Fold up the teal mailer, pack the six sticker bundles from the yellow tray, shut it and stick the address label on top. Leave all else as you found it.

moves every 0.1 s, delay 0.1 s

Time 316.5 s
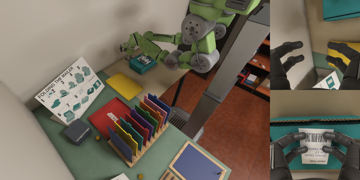C549 R525708519496600503427500431034t518475630i518524630m482524630r482475630e598629493 L484672500469582548549557434052t519534633i518466633m482466633r482535633e558626418

Ri500501501
hold
R502500500m500502501
R502488500
R505474502i500501501m500502501
R516465510m500500501
R530465519m500499500
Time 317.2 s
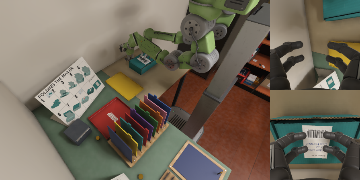C549 R527700520497600503427499431035t518475630i518525631m482526631r482475631e599628493 L483672500469582548549557434052t519534633i518466633m482466633r482535633e558626418

R540467525i500500499
R544469529
R545471531
R543473531
R536477526
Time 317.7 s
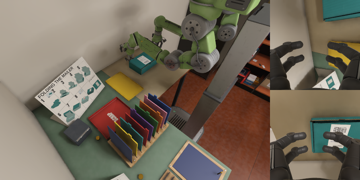C549 R549683535496600503427499431035t518475630i518525630m482525631r482475631e614626493 L484672500469582548549557434052t519534633i518466633m482466633r482535633e558626418

R528482519
R516489510
hold
hold
hold
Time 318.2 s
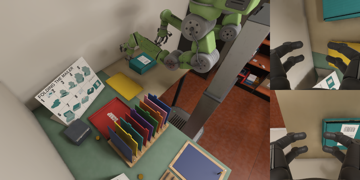C549 R558677542497600503427499431035t518475630i518525630m482525631r482475631e619624494 L484672500469582548549557434052t519534633i518466633m482466633r482535633e558626418

hold
R501499500
R502499501
hold
hold
hold
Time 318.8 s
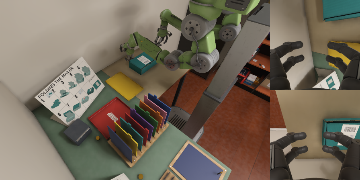C549 R558677542497600503427500431035t518475630i518525630m482525631r482475631e619624494 L484672500469582548549557434052t519534633i518466633m482466633r482535633e558626418

Rt500495500i500506500m500506500r500494500 Lt500504506i500494508m500494508r500505508
Rt500491505i500511507m500511506r500489506 Lt500509513i500489513m500488513r500511513
Rt500488510i500514513m500516513r500484513 Lt500516512i500488511m500488511r500511511
Rt500483515i500517514m500517514r500483514 Lt500518507i500484506m500484506r500516506
Rt500482511i500517509m500517509r500483509 Lt500518502i500483502m500483502r500517502
Rt500482505i500517504m500517504r500483504 Lt500517500i500481500m500481500r500519500
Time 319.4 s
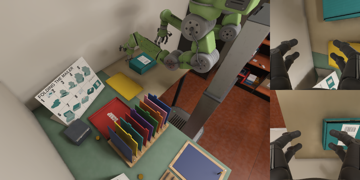C549 R558677542497600503427500431072t519457644i518545644m482545645r482455645e619624494 L484672500469582548549557434090t519553647i518448647m482448647r482552646e558626418

Rt500483501i500517501m500517501r500483501 Lt500516500i500482500m500482500r500518500
Rt500482499i500518500m500518500r500483500 Lt500510500i500487500m500487500r500513500
Rt500487501i500516500m500516500r500484500 Lt500507500
Rt500493501
Rt500495500m500504500
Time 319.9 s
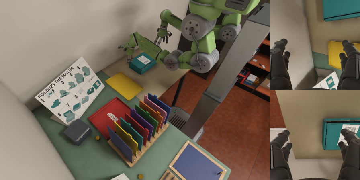C549 R558677542497600503427500431126t519430648i518573647m482574647r482426647e619624494 L484672500469582548549557434126t519574647i518426647m482426647r482574647e558626418

hold
hold
hold
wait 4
L501498498
hold
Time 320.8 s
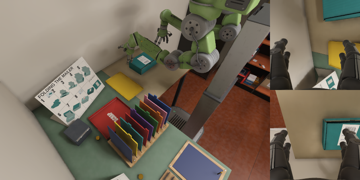C549 R558677542497600503427500431126t519426647i518574647m482574647r482426647e619624494 L484672500469582548549557434126t519575647i518426647m482426647r482574647e558626418

hold
hold
hold
hold
hold
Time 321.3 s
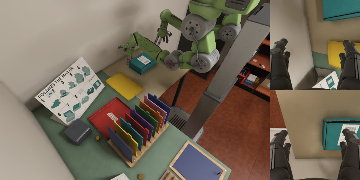C549 R558677542497600503427500431126t519426647i518574647m482574647r482426647e619624494 L484672500469582548549557434126t519575647i518426647m482426647r482574647e558626418

hold
hold
hold
hold
hold
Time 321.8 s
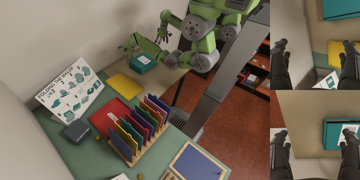C549 R558677542497600503427500431126t519426647i518574647m482574647r482426647e619624494 L484672500469582548549557434126t519575647i518426647m482426647r482574647e558626418

done
